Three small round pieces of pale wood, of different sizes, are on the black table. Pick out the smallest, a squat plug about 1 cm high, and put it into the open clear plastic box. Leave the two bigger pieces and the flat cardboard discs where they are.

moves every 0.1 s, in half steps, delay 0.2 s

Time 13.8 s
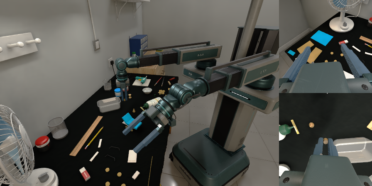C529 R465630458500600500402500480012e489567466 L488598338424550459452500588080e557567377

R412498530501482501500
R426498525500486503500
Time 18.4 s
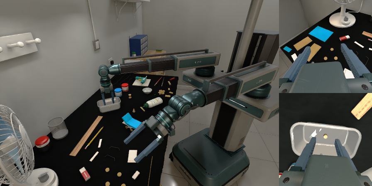C529 R441640466500600500407500464049e465576472 L488608338423549458452500588080e558576377

R501440501e500456500 L501448501e500456500
R501440501e500456500 L503446500e500456500
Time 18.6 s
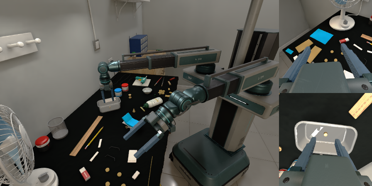C529 R441634466500600500407500464049e465571472 L488601338423549458452500588080e558571377

R501444499e500456500 L503452500e499456499
R501456499e500460500 L503464500e496460498
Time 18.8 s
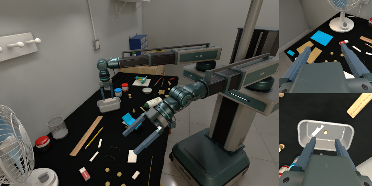C529 R441630466500600500407500464049e465566472 L488598338423549458452500588080e558566377

hold
hold
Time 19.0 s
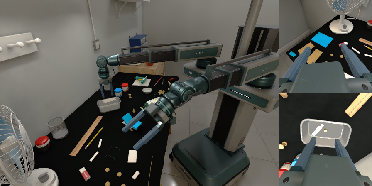C529 R441625466500600500407500464049e465561472 L488593338424549459452500588080e557561377

hold
hold
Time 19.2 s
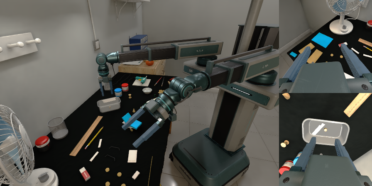C529 R441623466500600500407500464049e465560472 L488592338424550459452500588080e557560377

hold
hold
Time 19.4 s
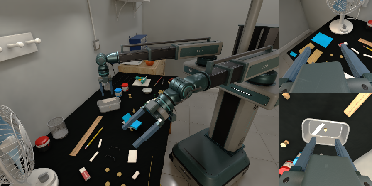C529 R441624466500600500407500464049e465561472 L488592338424550459452500588080e557561377

R501496501
hold
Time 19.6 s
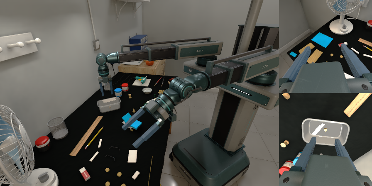C529 R441624466500600500407500464049e465561472 L488592338424550459452500588080e557561377

hold
hold
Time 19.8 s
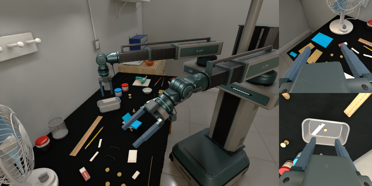C529 R441624466500600500407500464049e465561472 L488592338424550459452500588080e557561377

hold
hold
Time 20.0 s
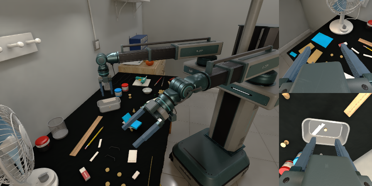C529 R441624466500600500407500464049e465561472 L488592338424550459452500588080e557561377

done
